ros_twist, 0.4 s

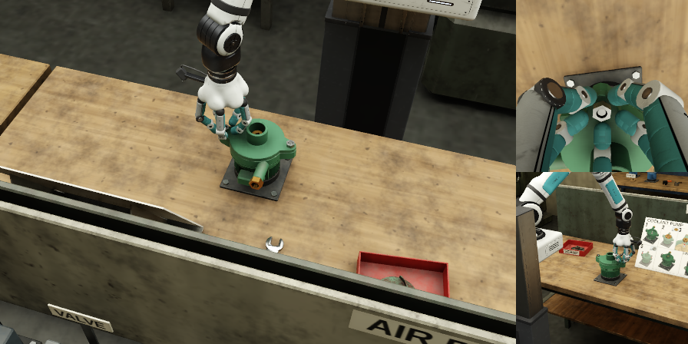R 476 -269 134, 0 0 -100, -46 89 1, 28, tips 0 -22 147, 22 -7 147, 13 17 146, -12 18 146, -21 -7 146. Base. Camera 1366 54 1090, -62 -17 -76, -27 96 1

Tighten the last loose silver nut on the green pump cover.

twist: {linear: {x: -0.001, y: 0.000, z: 0.000}, angular: {x: 0.00, y: 0.00, z: 0.68}}
gripper: {position: 0.028}
thumb: {thumb_x: 0.000, thumb_y: 0.000, thumb_z: 0.000}
index: {index_x: 0.000, index_y: 0.000, index_z: 0.000}
middle: {middle_x: 0.000, middle_y: 0.000, middle_z: 0.000}
ring: {ring_x: 0.000, ring_y: 0.000, ring_z: 0.000}
little: {little_x: 0.000, little_y: 0.000, little_z: 0.000}
cmd_vel: {linear: {x: 0.000, y: 0.000}, angular: {z: 0.000}}
